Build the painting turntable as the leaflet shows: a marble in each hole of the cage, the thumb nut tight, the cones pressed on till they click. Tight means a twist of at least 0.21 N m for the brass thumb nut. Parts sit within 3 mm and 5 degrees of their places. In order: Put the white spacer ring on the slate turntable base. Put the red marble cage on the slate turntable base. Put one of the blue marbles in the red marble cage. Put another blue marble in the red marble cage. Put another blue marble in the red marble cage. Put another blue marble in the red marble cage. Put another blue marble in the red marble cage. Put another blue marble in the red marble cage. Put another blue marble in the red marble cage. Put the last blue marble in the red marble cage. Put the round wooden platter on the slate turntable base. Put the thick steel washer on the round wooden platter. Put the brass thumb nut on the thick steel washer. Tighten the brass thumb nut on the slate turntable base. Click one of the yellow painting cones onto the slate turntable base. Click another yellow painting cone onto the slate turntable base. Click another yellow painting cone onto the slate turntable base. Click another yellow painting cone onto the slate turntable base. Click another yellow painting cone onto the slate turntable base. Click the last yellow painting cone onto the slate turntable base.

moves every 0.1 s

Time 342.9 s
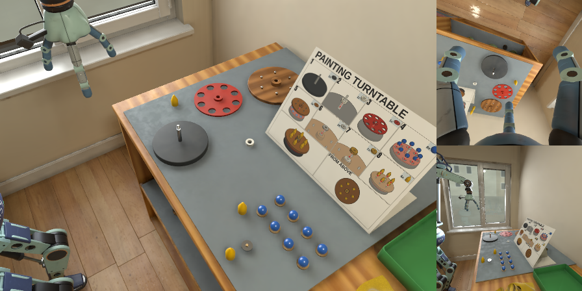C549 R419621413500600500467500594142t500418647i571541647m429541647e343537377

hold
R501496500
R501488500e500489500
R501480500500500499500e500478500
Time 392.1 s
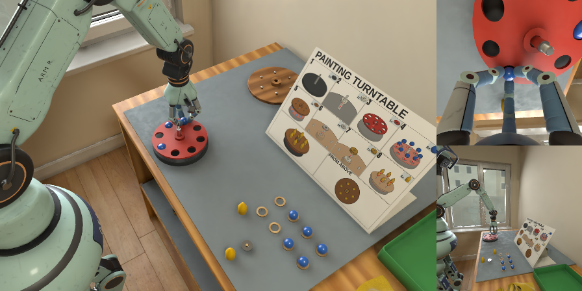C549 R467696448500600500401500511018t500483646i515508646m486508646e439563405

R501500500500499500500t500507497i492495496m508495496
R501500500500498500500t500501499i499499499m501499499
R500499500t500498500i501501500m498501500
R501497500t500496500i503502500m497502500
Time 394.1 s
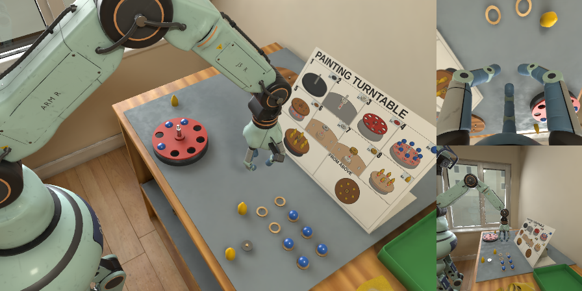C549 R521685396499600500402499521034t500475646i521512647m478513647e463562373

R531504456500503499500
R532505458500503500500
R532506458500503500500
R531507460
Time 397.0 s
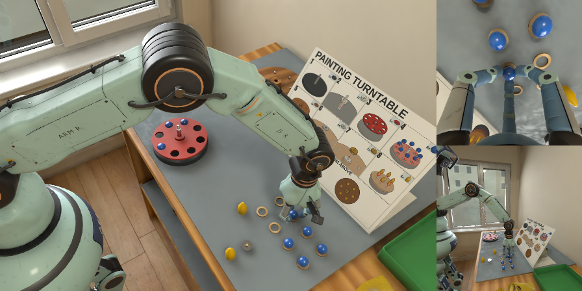C549 R542701366500600500404500528021t500480647i516510647m485508647e478580358

R501482500i488493494m510495494
R501482500
R500489500
hold
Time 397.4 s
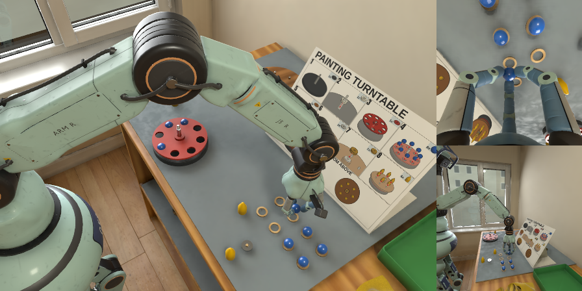C549 R542695366500600500404500528019t500482646i515509647m486508646e476576357

Rm509495496
R500500500
R498498501
R489491506500498500500
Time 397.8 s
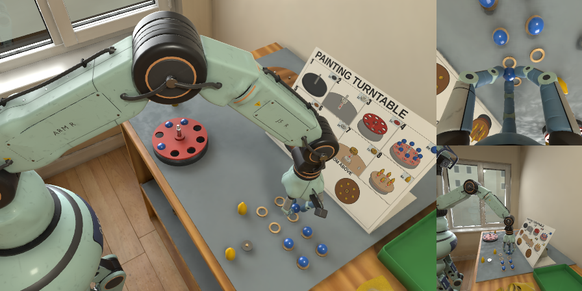C549 R542694366500600500404500528019t500482646i515509647m486508646e476575358

R477484513500497500500
R466483521500496500500
R459487526500495500500
R456489528500494501500
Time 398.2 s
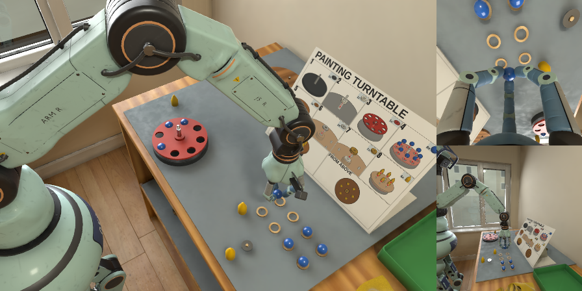C549 R528688375501600500402501522019t500482646i515509647m486508646e468564362

R455490527500494501500t500509496i488492494m510495495
R455490527500493501500t500510496i487492493m512494494
R456490527500493501500t500509496i488492494m510495495
R457491526500493501500t500510496i487492493m512494494
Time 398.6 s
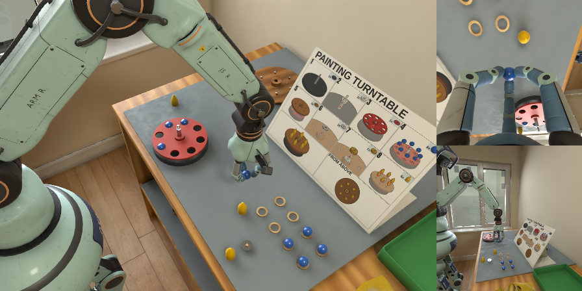C549 R511684386501600500401501513019t500482646i515509647m486508646e457554368

R456491527500492501500t500511495i486491492m513493493
R455491528500492501500
R455491529501493501500
R456492528501493501500
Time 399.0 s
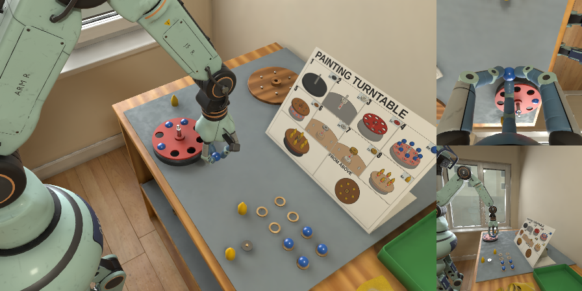C549 R490680400500600500400500501018t500482646i515509647m486508646e446546374

R457493528500492501500
R456495530500492501500
R455498531500493501500
R456500533500494500500
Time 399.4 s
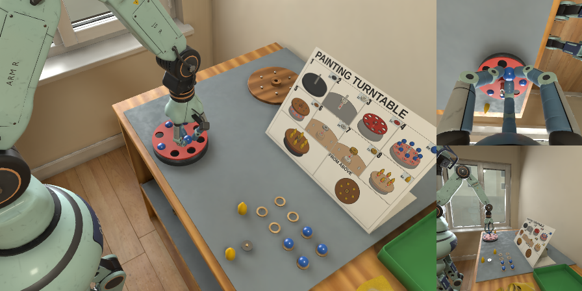C549 R470677413500600499401500489018t500482646i515509647m486508646e435542380

R460502533501494500500
R462507533501494501500
R466514533500494501500
R473525529500495501500
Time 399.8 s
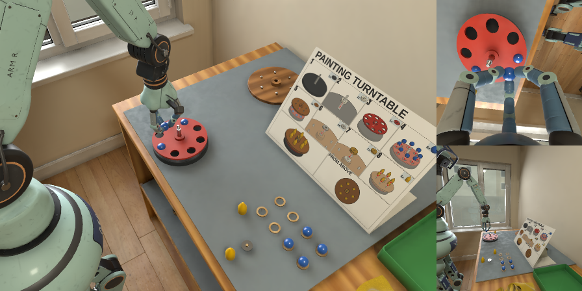C549 R454680428501600499402500480018t500482646i515509647m486508646e429544389

R481533522501495501500
R490529511
R497520503
R500514500
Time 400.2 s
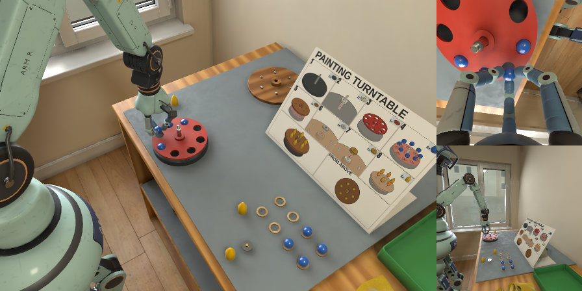C549 R449692434500600500403500476018t500482646i515509646m486508646e430552399

R500511500t500508497i490493495m508496496
hold
hold
hold
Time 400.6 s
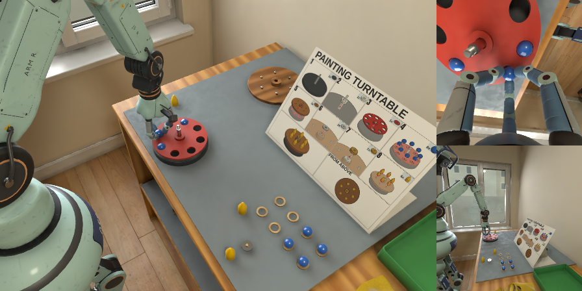C549 R449695434500600500403500476019t500482647i515509647m486508646e431554401

hold
R501502501t499510495i487492493m511494494
R501503502t500510496i488493494
R501502501500499500500t500503499i496497498m504498498
R500500500500498500500t500499500i501500500m499501500
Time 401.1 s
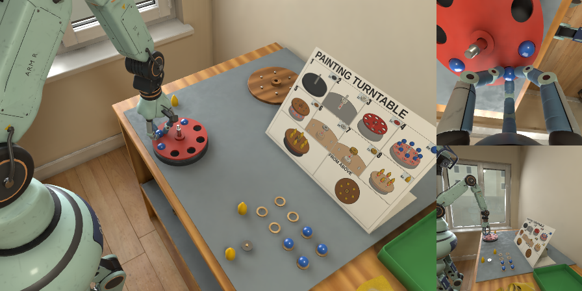C549 R449696434500600500403500475019t500482647i515510647m486508646e432555401

R500500500t500497500i503501500m497502500
R500498500t500495500i504502500m496502500
R501486500t500494500i506503500m494503500
R502473498500502500500t500496500i504502500
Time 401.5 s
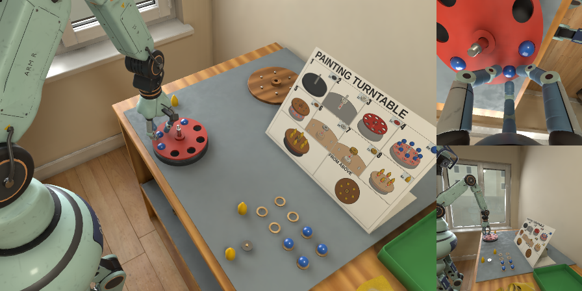C549 R449695434500600500403500474027t500478647i518511647m483510646e431553400

R507465489500504500500t500499500
R514464478500505500500
R522472469499506500500
R528480464499507500500
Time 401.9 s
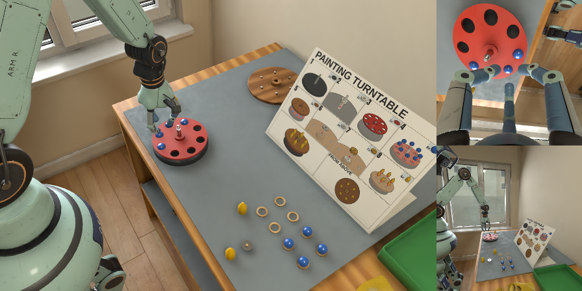C549 R455679426500600500402500481033t500476647i521513647m479512646e429543387

R532489461499507500500t500499500
R535494461500507500500
R537498462500508500500
R537501464499508500500
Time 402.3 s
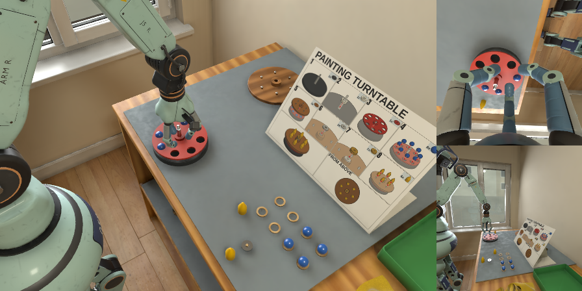C549 R469676409500600501400500493034t500475647i521513647m479513646e434540377

R537502464499508500500
R537503464499509499500i501500500
R537504465499509499500
R538506464499508499500
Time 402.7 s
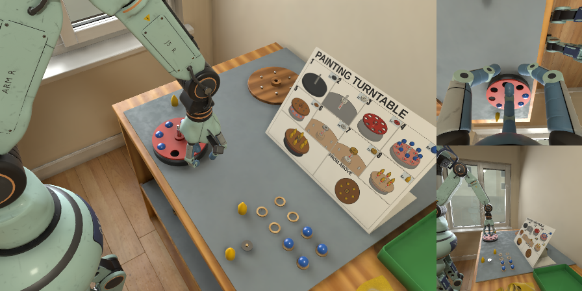C549 R485677393499600501400499506034t500475647i522513647m479513646e442542370

R538507465499508499500
R538508466499509500500
R539508466500509500500
R540509466500508499500
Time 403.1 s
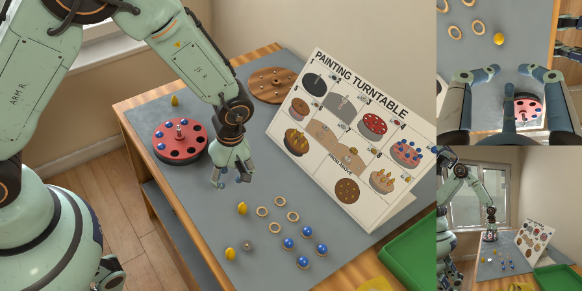C549 R502680377499600501402499519035t500475647i522513647m479513646e452548363

R539508467499507499500
R539508466499508499500
R539509467499508499500
R539510468500507499500
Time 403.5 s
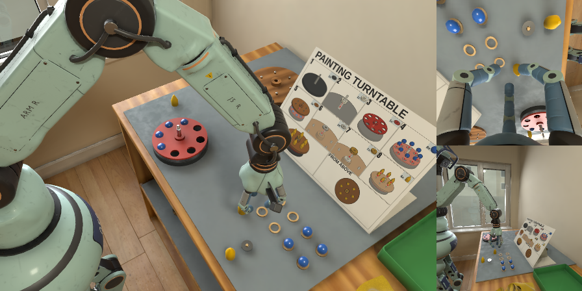C549 R518684362499600500405499530035t500475647i522513647m479513646e462555355

R538510468500506499500
R536511469499506499500
R529513475499505500500
R520514483500503500500
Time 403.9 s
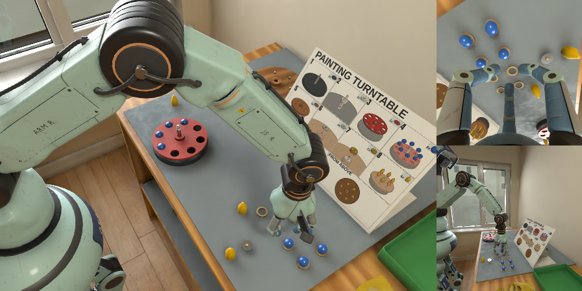C549 R533689349499600500408499538035t500475647i522513647m479513646e471566348

R510509492500502499500
hold
hold
hold
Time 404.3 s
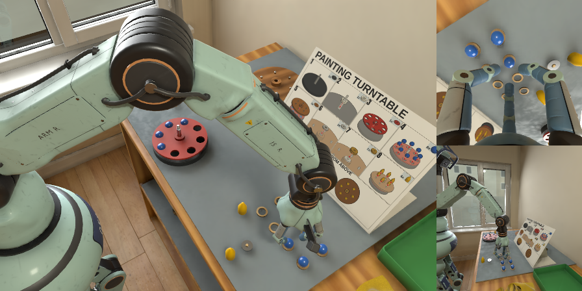C549 R536691347500600500408500540035t500475647i522513647m479513646e473569347

R500509500
R500518500
R500522500
R500520500
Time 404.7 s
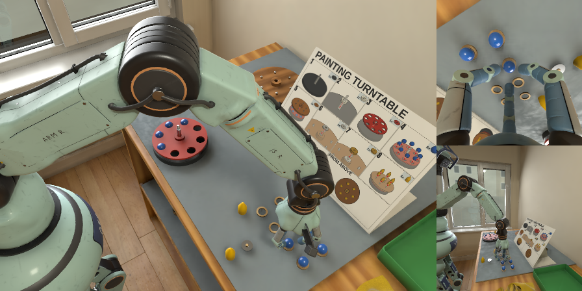C549 R536697347500600500408500540035t500475647i522513647m479513646e475572347

R499516500
R499510500
R500505500
R500502500
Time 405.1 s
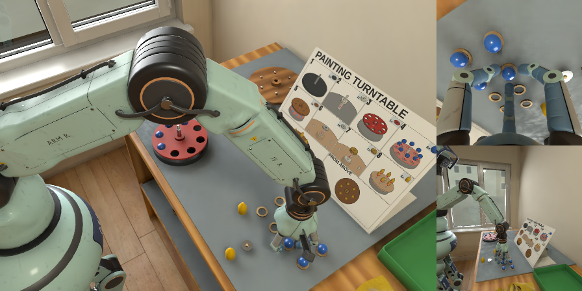C549 R536702347500600500408500540035t500475647i522513647m479513646e477576347

hold
R500500500500499500500t500505500i495497500m504498500
hold
Rt500505500i495497500m504498500
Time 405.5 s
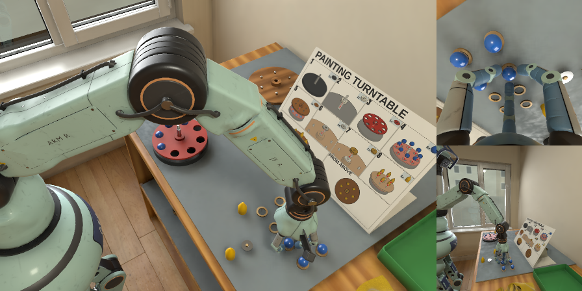C549 R536702347500600500408500539028t500478647i519511647m481511647e477576347

Rt500505500i495497500m504497500
Rt500505500i495497500m504497500
Rt500500499i499499499m504497500
Rt500502499i497498498m501500499
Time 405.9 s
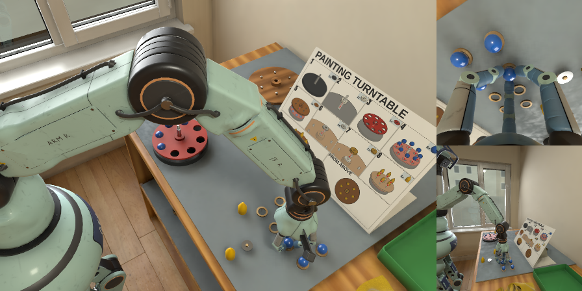C549 R536702347500600500408500539022t500481647i516510648m484509647e477576347

Rt500507497i492495496m506497497
R500499499t500511496i488493494m510495495
R500493499t500509496
R500486499
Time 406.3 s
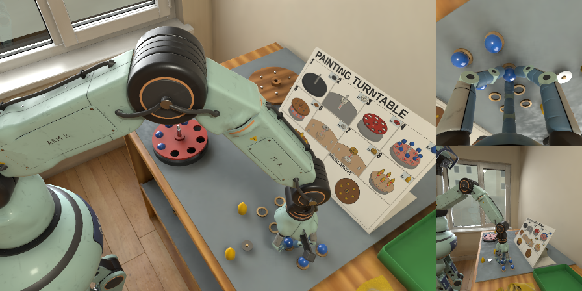C549 R536701346500600500408500539019t500483646i515510647m485509646e477575347

R499482500t500508497i489492495
R499482501m509494495
R500489501
hold
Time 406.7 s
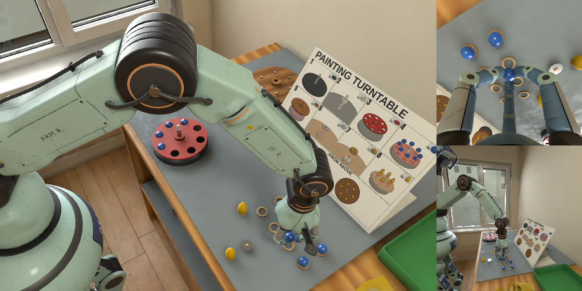C549 R535695346500600500408500539019t500482647i515509647m485508646e474570347

hold
hold
R493493511
R485486524
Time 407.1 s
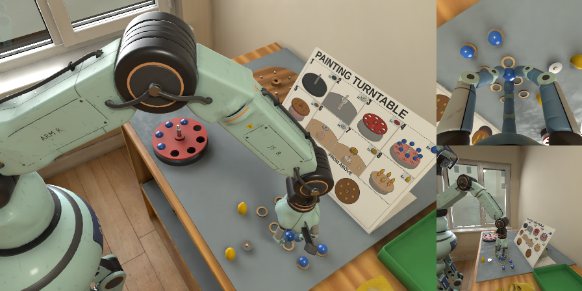C549 R535693348500600500408500539019t500482647i515509647m485508646e473569348

R476487535
R471491541
R469494544
R468495545
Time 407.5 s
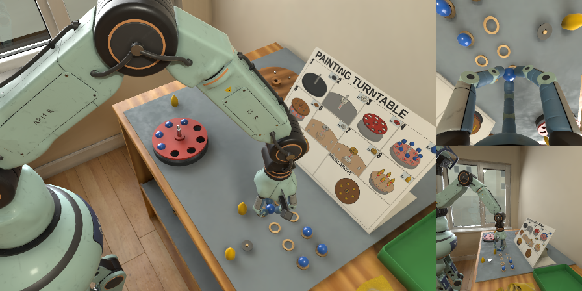C549 R525689363500600500408500539019t500482647i515509647m485508646e466561357

R468497544
R469498543t500510496i489491494m511495495
R470498543t500509496i489492494m510495495
R469498544i490492494
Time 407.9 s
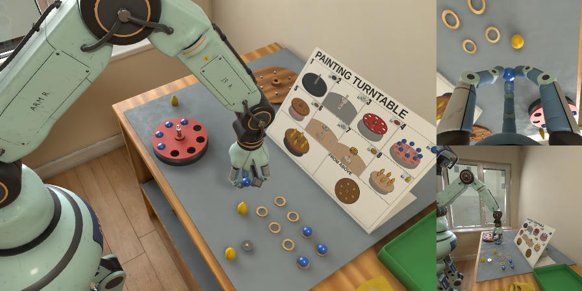C549 R510688385500600499408500539019t500482647i515509647m485508646e460556368

R469498545i489492494
R469499544m509495495
R470499544t500510496i488492494m510494495
R471499542t500509496i489492494m509495495
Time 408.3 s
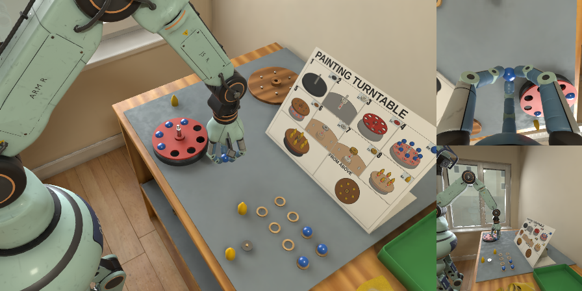C549 R497687405500600499408500539019t500483647i515509647m485508646e453554379

R470499541t500510495i488491493m511494494
R469500541t500509496i489492494m509495495
R471505539t500510495i488491493m510494494
R476512534t500508496i490493494m508495496
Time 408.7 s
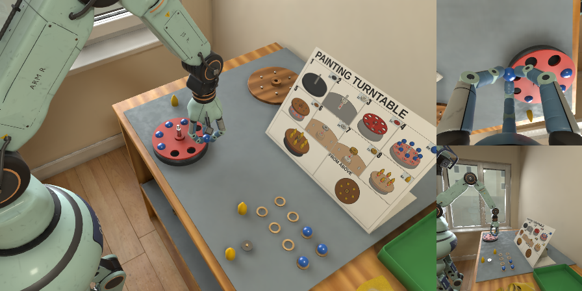C549 R485687420500600499408500539019t500483647i515509647m485509646e446555389

R486516520t500510496i488492494m510494496
R497517506t500509496i489492494m509495496
R501514501i490493495
R501510500
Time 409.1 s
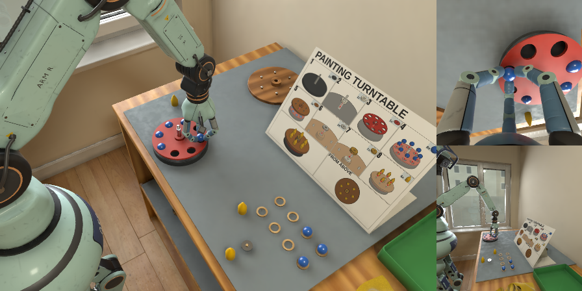C549 R481694428500600500408500539019t500483647i515509647m485508646e447560394

R500505500
hold
hold
hold
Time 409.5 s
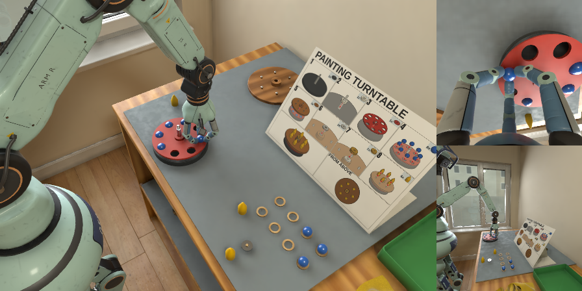C549 R481696428500600500408500539019t500483647i515509647m485509646e447560394

R499500501t500513494i484489491m514491492
Rt500512494i485490491m514492492
R499500501500499500500t500504499i495497498m505497498
R500499501500498500500t500499500i501501500m499501500
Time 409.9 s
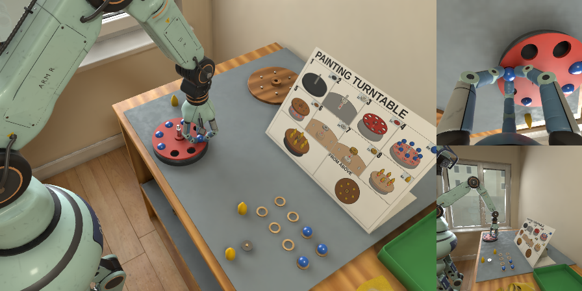C549 R480696428500600500408500539019t500482647i515509647m485508646e447560394

Rt500497500i503502500m497502500
R500498500t500495500i504503500m495503500
R504488496t500493499i506503499m494503500
R510479490t500496500i504502500m496502501
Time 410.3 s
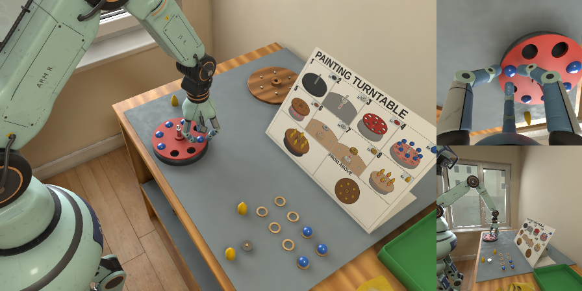C549 R481694428500600500407500537030t500477647i519512647m481511646e447559393

R520481478i502501500m498501500
R530489467
R536495461
R537498459499499500500
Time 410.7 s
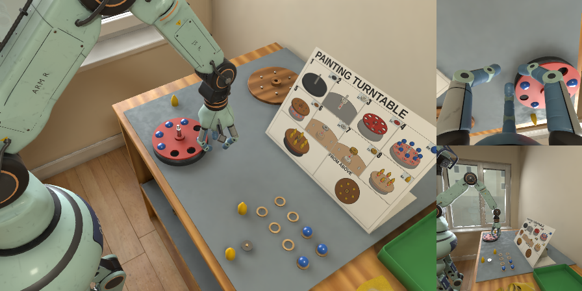C549 R495688413500600500407500537034t500475647i521513647m479512646e451556384

R536499461
R536499462
R537499461500500499500
R538500461
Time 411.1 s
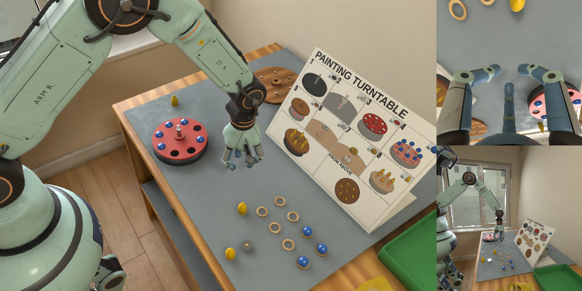C549 R510687395500600500407500537034t500475647i521513647m479512646e458558374

R538501462
R537501464499499500500t500499500i501500500m499501500
R537499463
R536498461
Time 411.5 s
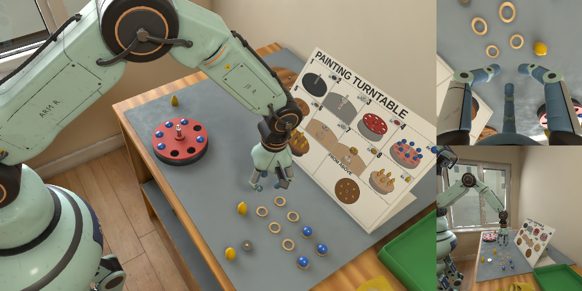C549 R524687380499600500407499536035t500475647i522513647m478513646e466563365

R535499462500500499500
R536501462
R536503462
R535505464
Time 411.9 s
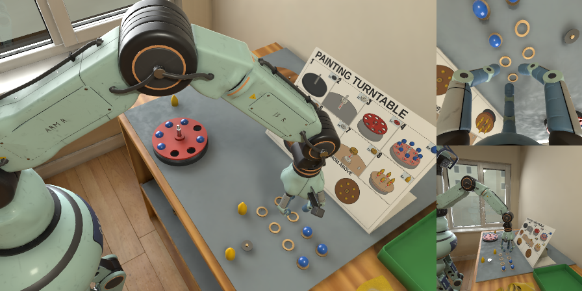C549 R540688363500600500407500536035t500474647i522513647m478513646e473570356

R528509472
R519511482
R510508490500499499500
hold
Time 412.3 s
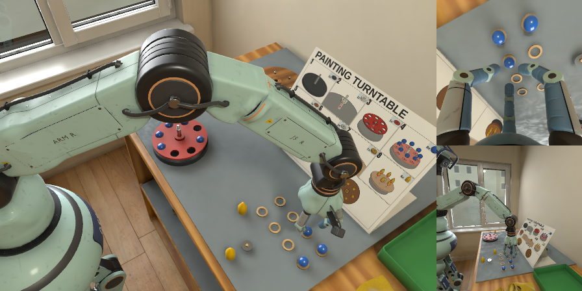C549 R549692354500600500406500535035t500474647i522513647m478513646e478578351

hold
hold
R500508501
R500516501
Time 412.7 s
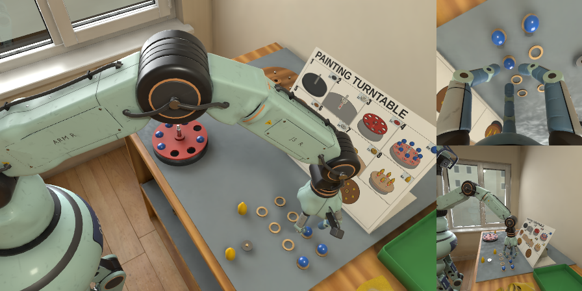C549 R549694354500600500406500535035t500474647i522513647m478513646e478579351

R500520500
R500519499
R501515499
R501511500
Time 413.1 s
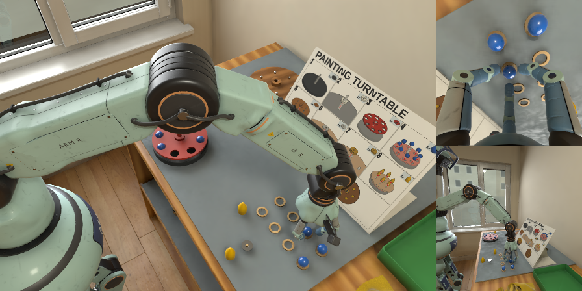C549 R549701354500600500406500535035t500474647i522513647m478513646e481584351

R500505500
hold
R500500500
Rt500506500i495497500m504498500
hold
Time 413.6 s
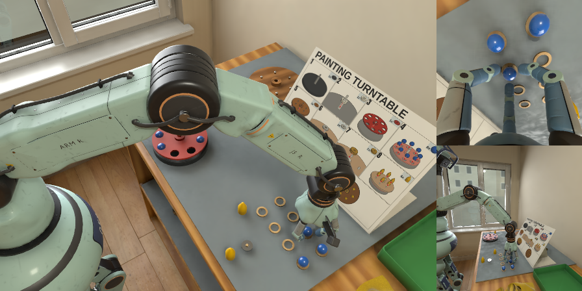C549 R549702354500600500406500535035t500475647i522513647m478513646e481585351

Rt500506500i495497500m504497500
Rt500506500i494497500m504497500
Rt500505500i495497500m504497500
Rt500501500i499499499m504498500
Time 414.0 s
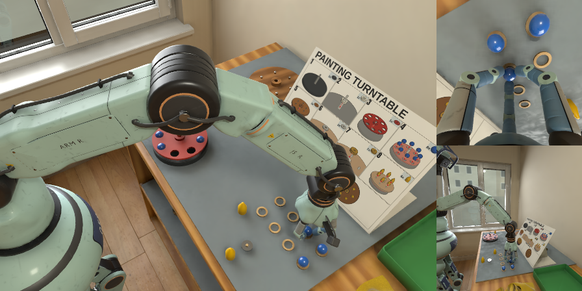C549 R549702354500600500406500535021t500483647i516510648m483509647e481585351

Rt500502499i497498499m501500500
Rt500506497i492495496m505497497
R500499500t500510496i487493494m509495495
R500493501i488493494m510494495
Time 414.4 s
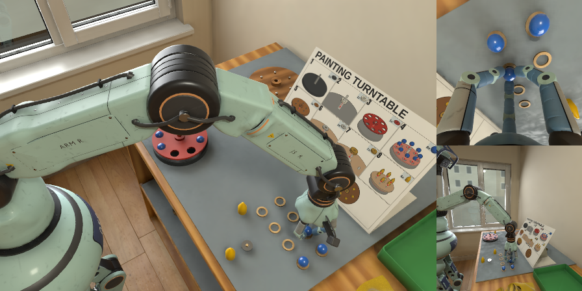C549 R549702354500600500406500535019t500484647i515509647m484509646e481585351

R500486501
R500482501i489492494
R500483500
R500490499
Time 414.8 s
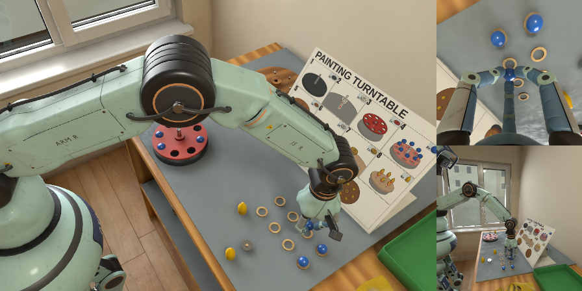C549 R549695354501600500406500535018t500484647i515509647m485509646e479580351

hold
R500500500
hold
R498499501
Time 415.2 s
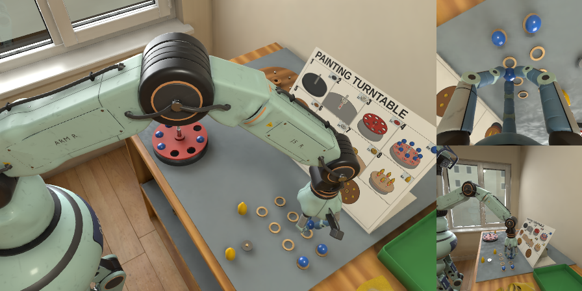C549 R549694354500600500406500535018t500484647i515509647m485509646e479580351

R489494507
R479488515
R468488522499499500500
R460493527
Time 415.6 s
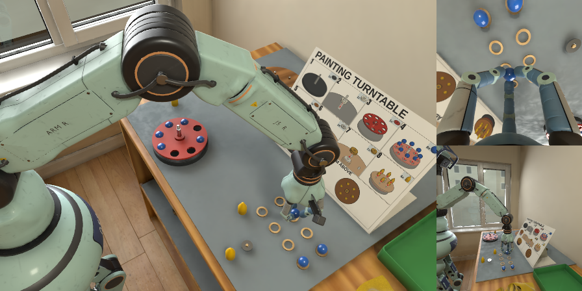C549 R538690362501600499406501534018t500484647i515509647m485509646e474571354

R458496528500499501500
R459497528501498501500t500510495i487491493m511494494
R459497529t500509496i489492494m510495495
R458498530500498501500t500508496m509495495
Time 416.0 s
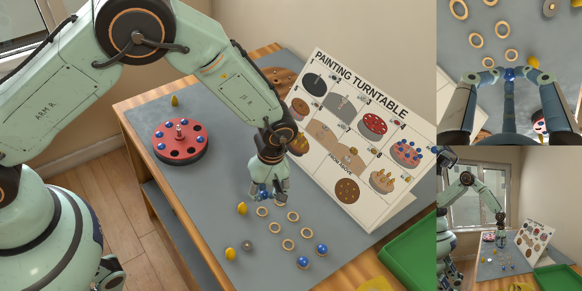C549 R520689375501600500405501532018t500484647i515509647m485509646e466561362

R458498529t500509496m510495495
R456497529500499500500t500508496m509495495
R456497529500498500500
R457497530500498501500
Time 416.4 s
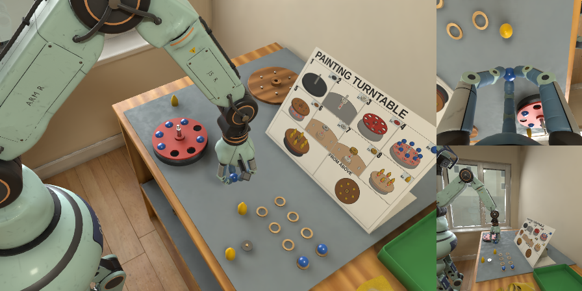C549 R501688388501600499404501529018t500484646i515509647m485509646e457554369

R457498531500498501500t500510496i487492493m511494495
R457498530t500509496i488493494m509494495
R457499529501498501500t500508497i489493495m509495496
R458499528t500508496i489492494m509494495
